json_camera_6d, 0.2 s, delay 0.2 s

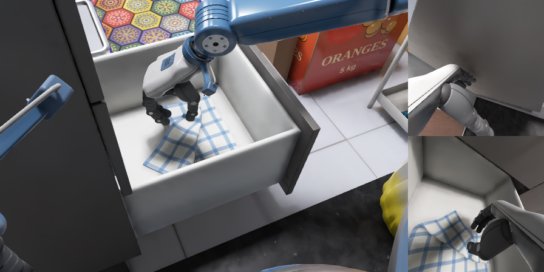R -65 -51 883, 16 54 82, -98 -1 19, 38, tips 21 37 177, 34 96 178, 9 96 178, -14 57 94, -30 56 85. L -250 126 378, -2 60 80, 93 31 -21, 136, tips 21 16 175, 30 -149 177, 6 -149 178, -18 -150 173, -40 -147 146. Camera 911, 2 -60 -80
{"right": {"position": [-0.065, -0.051, 0.883], "rotation": [-0.108, 0.839, -0.534, -0.982, -0.006, 0.189], "gripper": 0.038, "thumb": [0.021, 0.037, 0.177], "index": [0.034, 0.096, 0.178], "middle": [0.009, 0.096, 0.178], "ring": [-0.014, 0.057, 0.094], "little": [-0.030, 0.056, 0.085]}, "left": {"position": [-0.250, 0.126, 0.378], "rotation": [0.373, -0.741, 0.558, 0.928, 0.308, -0.211], "gripper": 0.136, "thumb": [0.021, 0.016, 0.175], "index": [0.030, -0.149, 0.177], "middle": [0.006, -0.149, 0.178], "ring": [-0.018, -0.150, 0.173], "little": [-0.040, -0.147, 0.146]}}

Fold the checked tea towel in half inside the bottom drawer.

{"right": {"position": [-0.085, -0.012, 0.859], "rotation": [-0.381, 0.759, -0.529, -0.924, -0.291, 0.248], "gripper": 0.038, "thumb": [0.021, 0.036, 0.177], "index": [0.034, 0.096, 0.178], "middle": [0.009, 0.096, 0.178], "ring": [-0.014, 0.057, 0.094], "little": [-0.030, 0.056, 0.085]}, "left": {"position": [-0.250, 0.126, 0.378], "rotation": [0.373, -0.740, 0.559, 0.928, 0.309, -0.210], "gripper": 0.136, "thumb": [0.021, 0.016, 0.175], "index": [0.030, -0.149, 0.177], "middle": [0.006, -0.149, 0.178], "ring": [-0.018, -0.150, 0.173], "little": [-0.040, -0.147, 0.146]}}
